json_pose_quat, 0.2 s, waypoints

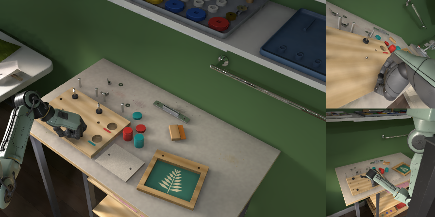R 408 158 20, 3 -1 -100, 86 -51 3, 4, tips 23 39 127, 24 71 130, 8 52 86, -13 48 76. Base. Camera 19 -813 1148, 48 54 -69, 77 -63 5
{"arm": {"position": [0.408, 0.158, 0.020], "rotation": [0.014, 0.870, 0.494, 0.010], "gripper": 0.004, "thumb": [0.023, 0.039, 0.127], "index": [0.024, 0.071, 0.130], "middle": [0.008, 0.052, 0.086], "ring": [-0.013, 0.048, 0.076]}, "base": [0.000, 0.000, 0.000]}

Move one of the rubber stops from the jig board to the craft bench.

{"arm": {"position": [0.408, 0.158, 0.021], "gripper": 0.000, "thumb": [0.023, 0.047, 0.125], "index": [0.025, 0.062, 0.126], "middle": [0.008, 0.052, 0.083], "ring": [-0.013, 0.048, 0.073]}}
